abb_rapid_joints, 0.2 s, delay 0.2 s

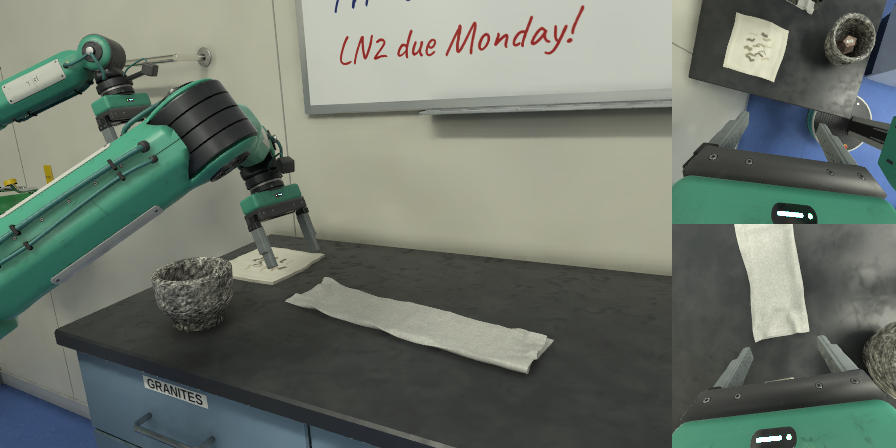R joints -54 146 50 83 105 -96 -44, 649 -347 923, -8 -40 -91, -98 18 1, 96. L joints 118 15 -86 69 -60 93 -25, 620 -17 1106, 2 -31 -95, -100 -8 0, 100. Torso joints 428. Camera -113 -935 1228, 81 52 -26, 52 -85 -8
T_ROB_R: MoveAbsJ [-53.9,146.2,50.5,82.6,105.3,-96.3,-43.6], vmax, fine, tool0;
T_ROB_R: g_MoveTo 96.0;
T_ROB_L: MoveAbsJ [118.1,14.9,-85.8,68.7,-59.7,93.4,-24.9], vmax, fine, tool0;
T_ROB_L: g_MoveTo 100.1;
Set_torso [427.8];

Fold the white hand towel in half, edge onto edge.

T_ROB_R: MoveAbsJ [-54.8,146.1,52.0,82.4,104.7,-97.2,-43.2], vmax, fine, tool0;
T_ROB_L: MoveAbsJ [118.2,14.9,-85.7,68.7,-59.6,93.4,-24.9], vmax, fine, tool0;
